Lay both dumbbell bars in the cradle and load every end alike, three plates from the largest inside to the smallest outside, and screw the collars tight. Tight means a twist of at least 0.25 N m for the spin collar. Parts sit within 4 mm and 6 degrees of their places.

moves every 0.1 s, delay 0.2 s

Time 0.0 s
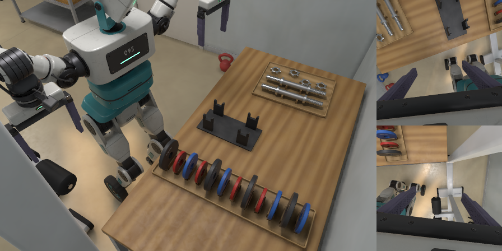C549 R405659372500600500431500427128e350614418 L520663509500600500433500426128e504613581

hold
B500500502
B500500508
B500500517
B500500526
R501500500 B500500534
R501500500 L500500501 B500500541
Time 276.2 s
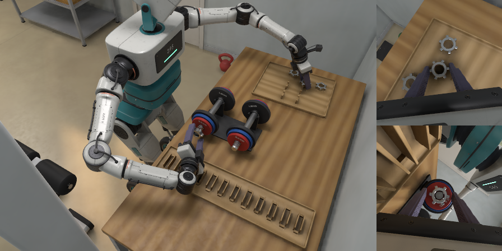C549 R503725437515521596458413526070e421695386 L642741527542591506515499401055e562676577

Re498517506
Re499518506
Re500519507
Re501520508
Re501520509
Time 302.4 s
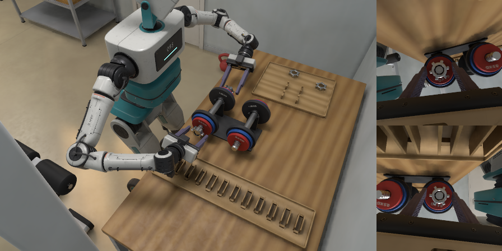C549 R504726437545543578415495552070e401707396 L541725497455543422586497449070e537704615

R500500500491500485500 L500500501509500515500
R500499500491500485500 L499499500509500515500
R501499500491500485500 L499500500509500515500
R501500500491500485500 L499500500509500515500
R500500500491500485500 L500500500510500515500
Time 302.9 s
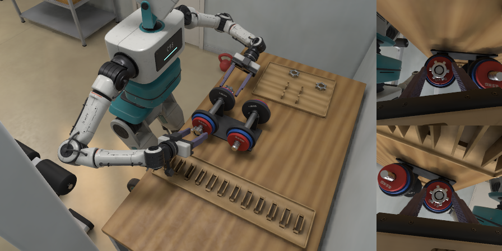C549 R504726436558541571418529550070e392708401 L541726497442541429582531451070e541706608

R500500499491500485500 L499499500509500516500
R500500499491500485500 L499499501509500515500
R500500500491500485500 L499499501509500515500
R500500500491500485500 L499500500509500515500
R501499501491499485500 L499500500509500515500
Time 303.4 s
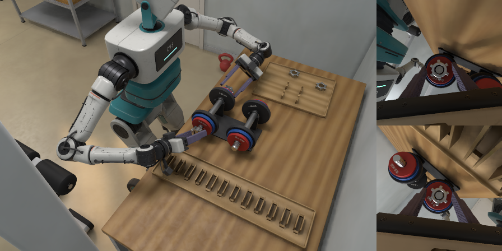C549 R505726436569534564432560542070e386716411 L541725498431534436567562460070e545708602

R501499501491499485500 L500500500510500515500
R501499500491500485500 L500499500509500515500
R500500500493500487500 L499499500508500513500
R500500500495500490500 L499500500506500509500
R500500500497500494500 L500500500503500505500
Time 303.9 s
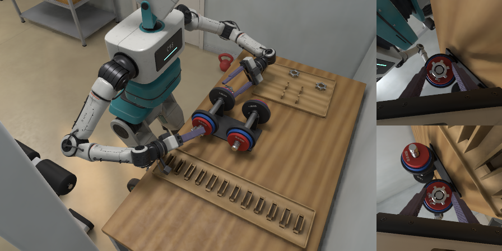C549 R505726436577524559452583529070e384725422 L540725497423524441546584473070e547710596

hold
hold
R500500500500500501460 L500500500500500500460
R500500500500500500460 L500500500500500500460
R501500500500500500460 L500500500500500500460
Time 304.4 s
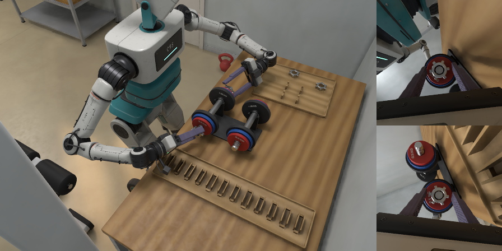C549 R505726436578521559456586527070e384727424 L540725497422522442542587475070e547710596

L500500500500500500460
R500500500500500500460 L500500500500500500490
R500500500500500500490 L500500500500500500490
R500500500500500500490 L500500500500500500490
R500500500501500502490 L500500500499500498500
R500500501503500506500 L500500500497500494500
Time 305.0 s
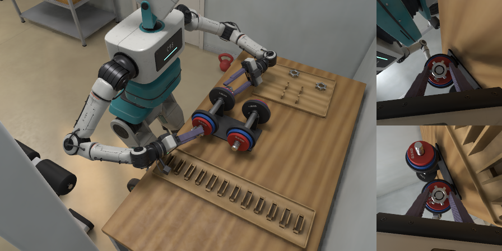C549 R505726436578521559456586527055e384727424 L540725498422522442542587475055e547710596

R499500501506500510500 L500500500494500490500
R499500500508500513500 L500501499492500487500
R499501500509500515500 L500501499491500485500
R499500500509500516500 L500500499491500484500
R499500500509500516500 L500500499491500485500
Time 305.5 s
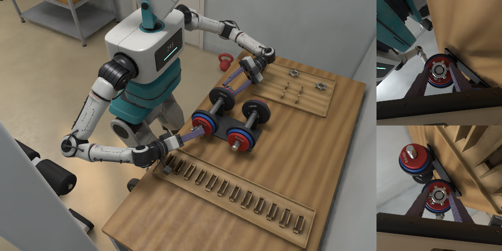C549 R505726436573529562441572536055e385721416 L540725497427530439559573466055e546709599

R499500500509500516500 L500500499491500485500
R499500500509500515500 L500500499490500485500
R499500500509500515500 L500500499490500485500
R499500501509500515500 L500500499491500485500
R499500500509500515500 L500500499491500485500e494494513
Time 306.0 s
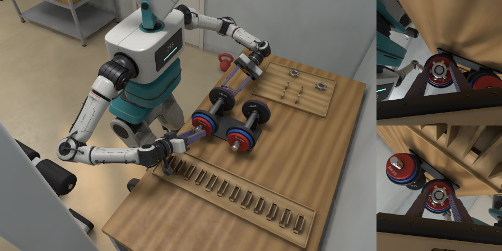C549 R505726437563538568423543547055e390712405 L541725497437539432577546455055e543707605

R499500500509500515500 L500500499491500485500
R499500500509500515500 L500500499490500485500
R499499500509500516500 L500500499491500485500
R499499500509500516500 L500500499491500485500
R500499500509500515500 L500500500491501485500
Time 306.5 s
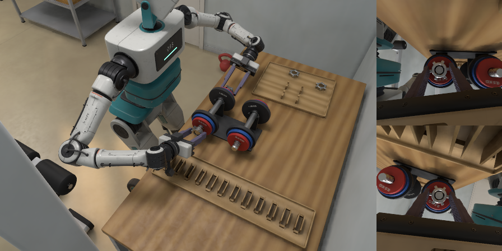C549 R504726437550543575415510552055e397706397 L541725497450543425585512450055e539705612

R500499500509500515500 L500500500491501485500
R500499500509500515500 L500500500491501485500
R500499501509500514500 L500500499491501485500
R500499501509500514500 L500500499491501485500
R500499501510500515500 L500500499491501485500
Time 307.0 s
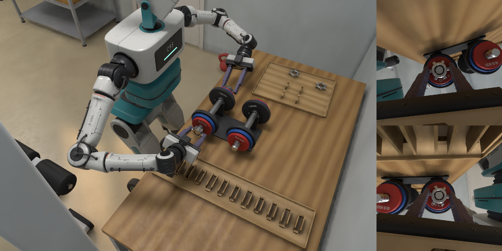C549 R504725437538542583417475550055e405707394 L541725497462542417584478450055e534703619

R500499501510500515500 L500500499491501485500
R501499501509501515500 L500500499491501485500
R501499501509501515500 L500500499491501484500
R501499501510501515500 L500500499491501484500
R501499500509501515500 L500500499491501485500
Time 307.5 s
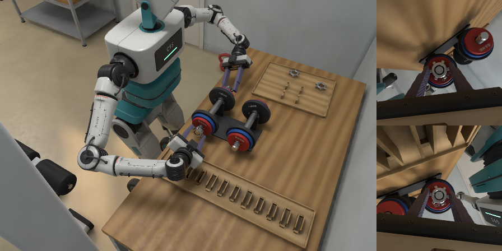C549 R504725437526536590430443543055e414709394 L541725496474536410572446457055e528701624

R501499500509501515500 L500500499491501485500e489505505
R500499500509501515500 L500500499491501485500
R500499500509501515500 L499500499491501485500
R501499500508501513500 L499500499492501487500
R501499500506501509500 L499500499494501490500
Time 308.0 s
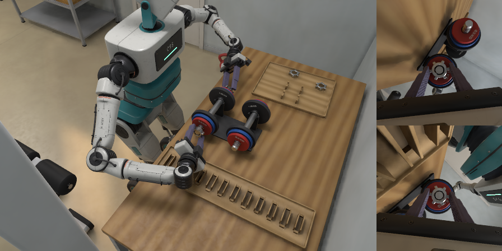C549 R504725438517525595450419531055e420711394 L541725496483525405552420470055e521705627

R501499500503501505500 L499500499497501494500
hold
hold
R500500500500500500500 L500500500500500500500
hold
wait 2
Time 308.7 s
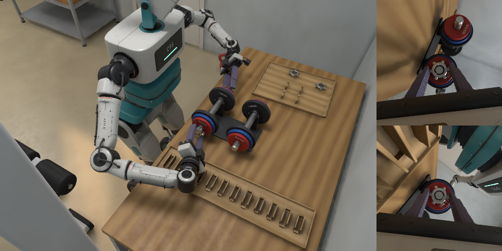C549 R504725438515521597458413526055e422712394 L541725496485521403544414475055e517709627

hold
hold
hold
hold
R500500500500500500515 L500500500500500500515
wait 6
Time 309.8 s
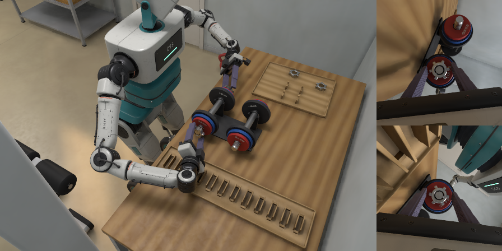C549 R504725438515521597458413526070e422712394 L541725496485521403544414475070e517709627

R500500500499500497500 L500500500502500503500
R501500500497501494500 L499500500504501507500
R501500499494501490500 L499500499506501510500
R500500499492500486500 L500501500508500514500
R500501500491500485500 L500501500510500515500
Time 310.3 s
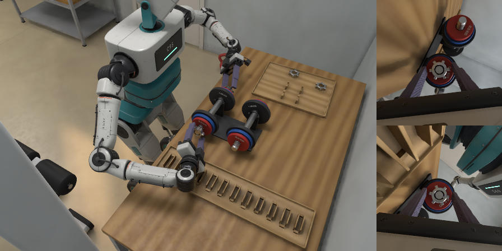C549 R504725437518525595451418530070e420711394 L541725496482525405551420470070e521706627

R501501500490500485500 L500501500510500515500
R501501500491500485500 L500501501509500515500
R501500499491500484500 L499501501509500516500
R500500499491500485500 L499500501509500516500
R500500500491500485500 L499500501509500515500
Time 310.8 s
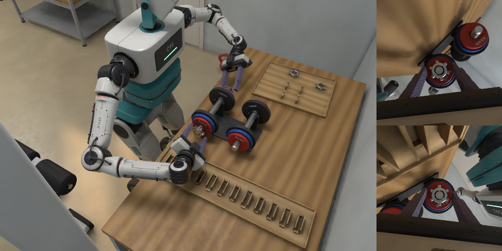C549 R504725437527535590430443543070e414709394 L541725496473535410572445457070e528701624

R500500500491500485500 L499500500509500515500
R500500499491500485500 L499501500509500515500
R501500499491500484500 L499501500509500515500
R501500499491500484500 L499500500509500515500
R500500500491500485500 L499499500510500515500
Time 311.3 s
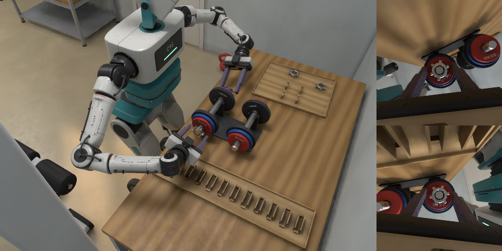C549 R504725437538541583417475551070e405706394 L541726496462541417584477450070e534702619

R500500500491500485500 L500500501510500515500
R501500500491500485500 L500500501509500515500
R501500500491500485500 L499500500509500515500
R500500499491500485500 L499500500509500515500
R500500499491500485500 L499499500509500515500
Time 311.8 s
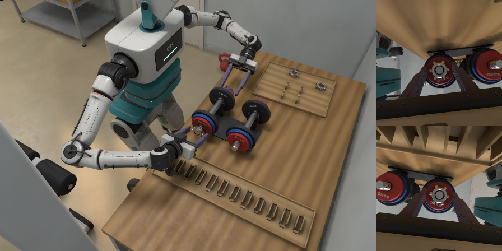C549 R505725437551542575415510552070e396704397 L541726497449543425585512449070e539705612

R500500500491499485500 L500499500509499515500
R500500500491499485500 L500500500509499515500
R501500500491500485500 L500500501509500515500
R501499500491500485500 L499499500509500516500
R501499499491500485500 L500500500509500515500
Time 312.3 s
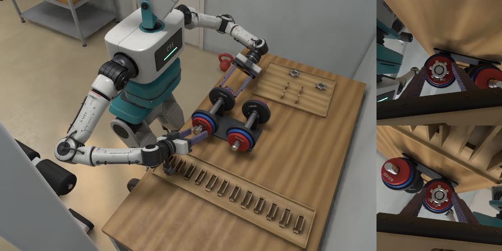C549 R505726437562539568423543547070e389708403 L540725497437538432577545454070e543707605

R500500500491500485500 L500500500509500515500
R500500500491500484500 L500499501509500515500
R500500500491500484500 L499499501510500515500
R501500500491500485500 L499500500509500515500
R501499500491500486500 L499500500509500515500
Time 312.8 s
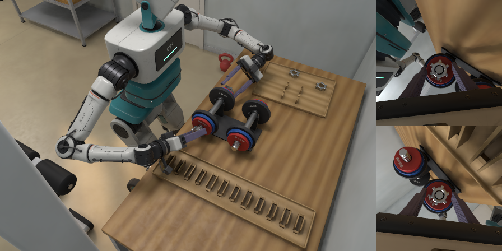C549 R505726437573530561440571536070e384718414 L540725497427530438559573466070e546708599

R500500500493499488500 L499499500508500513500
R500500500495499491500 L499500500506500509500
R500500500497500495500 L500500500503500505500
hold
L500500500
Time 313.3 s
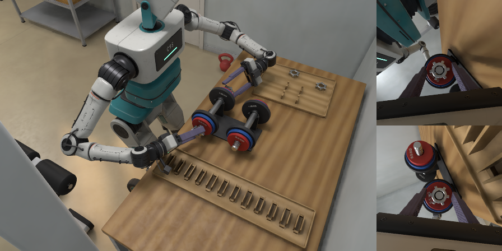C549 R505725436578522559456586527070e383725422 L540725497422522442542587476070e547710596

R500500500500500500460 L500500500500500500460
R500500500500500500460 L500500500500500500460
R500500500500500500460 L500500500500500500460
R500500500500500500460
R500500500500500500490 L500500500500500499460
R500500500500500500490 L500500500500500500490
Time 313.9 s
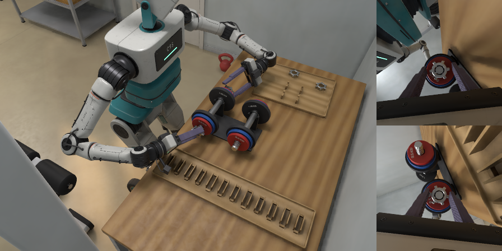C549 R505725437578522559456586526055e383725422 L540725497422521442542587476057e547710596

R500500500501500500490 L500500500500500500490
R500500501502500503500 L500500500498500497490
R500501501504500506500 L500500500496500494500
R500501501506500510500 L500500500494500490500
R500501501508500514500 L500500499492500486500
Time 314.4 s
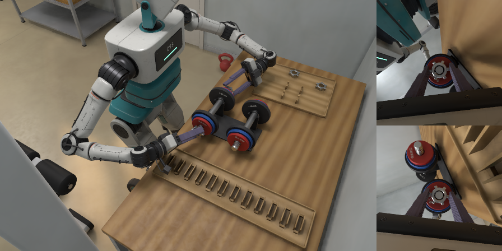C549 R505725437577523559454584528055e384723420 L540725497422523441545585474055e547710596

R500501501509500515500 L500500499491500485500
R500500501510500515500 L500500499491500485500
R500500501510500515500 L500500499491500485500
R500500501509500515500 L500500499491500485500
R500500501509500515500 L500500499490500485500
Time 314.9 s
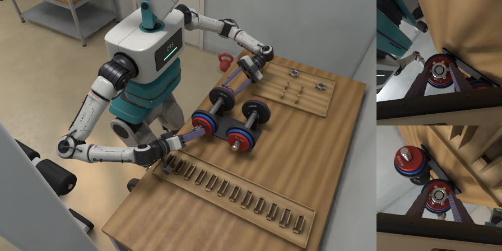C549 R505726437570533564434563540055e386715409 L540725497430533437565565462055e545708602

R500500501510500515500 L500500499490500485500e495494512
R500500501510500515500 L500500499491500485500
R500500501509500515500 L500500499491500485500
R500500501509501515500 L500500499491500485500
R500500501509501515500 L500500499491500485500
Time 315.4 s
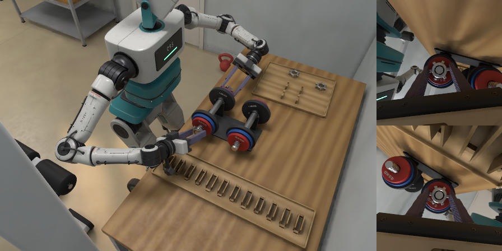C549 R505726437559540570419533549055e392706400 L540726497441541430581535453055e542705608

R500500501509501516500 L500500499490500485500
R500500501509501515500 L500500499490500485500
R500500501509501515500 L500500499491501485500
R500500501509501515500 L500500499491501485500
R500500501509501515500 L500500499491501485500
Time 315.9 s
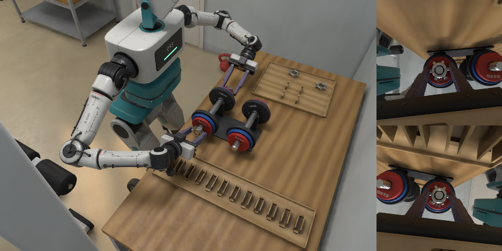C549 R504726437546543578414499552055e400704395 L541726496454543422586501449055e537703615

R500500501509501515500 L500499499491501485500
R500500501509501515500 L500499499491501485500
R500500501509501515500 L500499499491501485500
R500500500509501515500 L500499499491501485500
R500500501509501516500 L500500499491501484500
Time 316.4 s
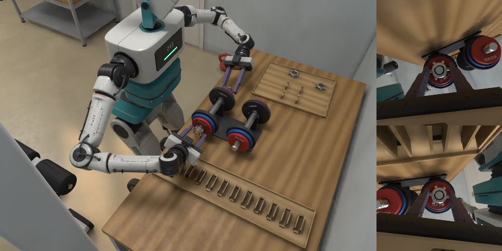C549 R504725438534540585420465548055e409707394 L541725496466540415581467452055e532701621

R500499501509501516500 L500500499491501484500
R501499501509501515500 L500500499491501485500
R501499501509501515500 L500500499491501485500
R501499501509501515500 L500499499491501485500
R501499501509501515500 L500499499491501485500e489507504
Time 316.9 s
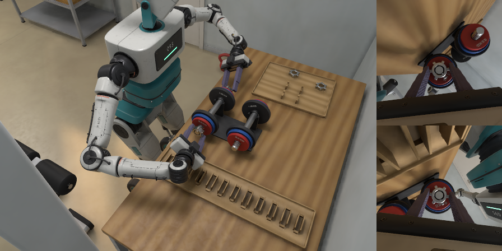C549 R504725438523532592435435539055e416709393 L541725496477533408567437461055e526701626

R501499501509501515500 L499499499491501485500e487511502
R501499501507501513500 L499499499492501487500e487514500
R501499501505501509500 L499499499495501491500e490513499
R501499500503501505500 L499499499497501495500e495508499
hold
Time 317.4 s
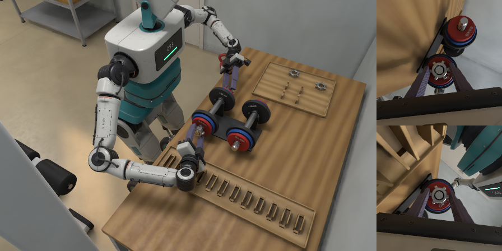C549 R504725438516522596456414527055e421711394 L541725496484523404547416473055e519707627

hold
R500500500500500500500 L500500500500500500500
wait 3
R500500500500500500515 L500500500500500500515
hold
hold
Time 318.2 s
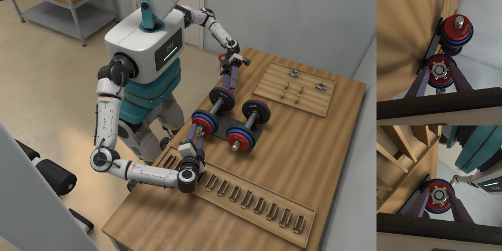C549 R504725438515521597459412525055e422711394 L541725496485521403544414474055e518708627

hold
hold
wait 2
Re500508505
Re502516510
Re503518512
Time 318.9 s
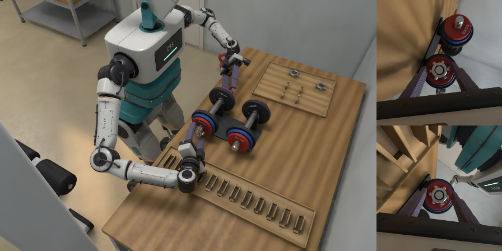C549 R504725438515521597459413525070e422713395 L541725496485521403544414474070e518708627

Re505518513
Re507522516
R500500500500501500500e505514511
hold
hold
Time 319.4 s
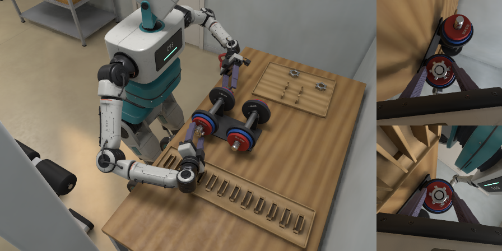C549 R504725438515521597459412525070e424721401 L541725496485521403544414474070e518708627

hold
R501500500498500496500 L499500500502500504500
R501500500495500492500e496495495 L499500500505501507500
R501500500493500489500e492491492 L499500500507501511500
R501500500492500486500e490493495 L500501500508500514500
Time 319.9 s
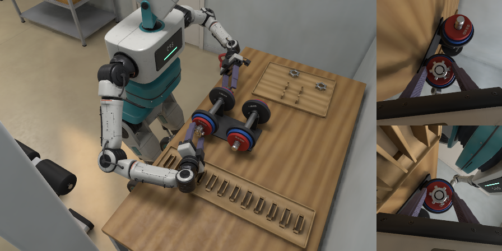C549 R504725438517522596455415528070e424721400 L541725496484523404547416472070e520705627

R500501500491500485500 L500501501509500515500
R500501499491500485500 L500500501510500515500
R500500499491500485500 L500501500510500515500
R500500500491500484500 L499501500509500516500
R500500500491500484500 L499501500509500516500
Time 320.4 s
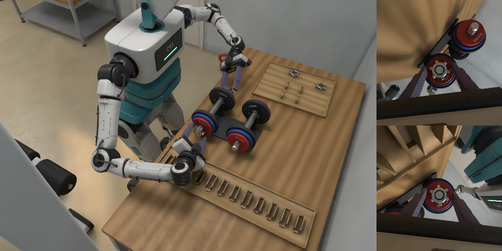C549 R504725438524533591435436540070e418719399 L541725496476534409567438459070e528700625

R500500499491500485500 L499500500509500515500
R500501499491500485500 L500500500509499515500
R500501500491500485500 L499500500509500515500
R501500500491500485500 L499500500509500515500
R501500500491500485500 L500500501509500515500
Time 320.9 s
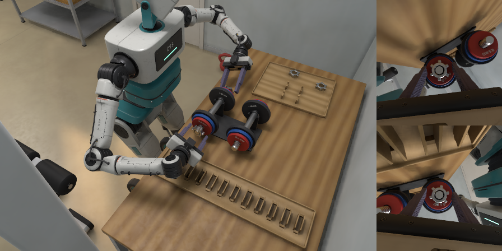C549 R504725438535540585420466549070e411719401 L541726496465540415582469451070e534701620

R500500500491499485500 L499500501509500515500
R500499499491499485500 L499500500509500515500
R501499499491500485500e490508511 L499500500509500515500
R501500500491500485500 L500499500509500515500
R501500500491500484500 L499500500509500515500
